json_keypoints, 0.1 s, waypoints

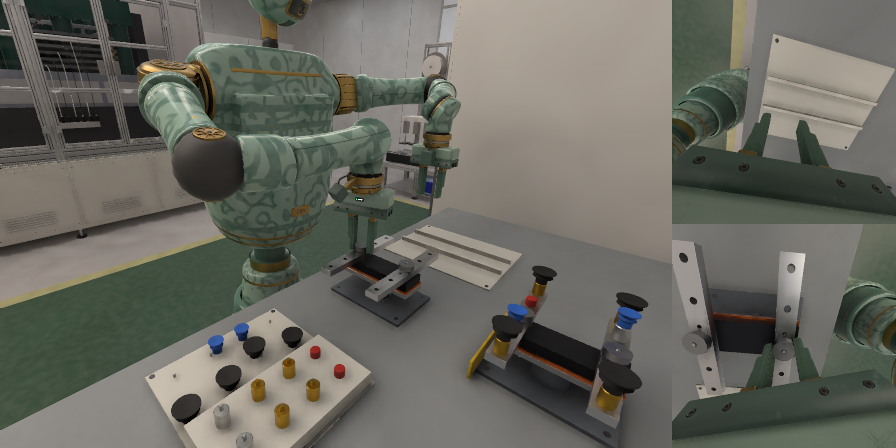R 379 -28 98, 0 0 -100, -95 -31 0, 27. L 367 271 151, 0 0 -100, 100 1 0, 37. Base. Camera 754 -508 393, -63 67 -38, 72 69 2
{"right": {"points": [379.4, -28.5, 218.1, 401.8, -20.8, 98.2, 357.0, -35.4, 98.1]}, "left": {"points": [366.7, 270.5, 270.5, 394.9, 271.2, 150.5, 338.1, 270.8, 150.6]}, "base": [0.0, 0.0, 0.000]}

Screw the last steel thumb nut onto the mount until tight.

{"right": {"points": [379.3, -28.8, 220.2, 405.2, -19.5, 100.3, 353.1, -37.3, 100.2]}, "left": {"points": [366.5, 271.5, 271.0, 395.3, 271.9, 151.1, 338.5, 271.4, 150.9]}, "base": [-0.6, 0.0, 0.000]}
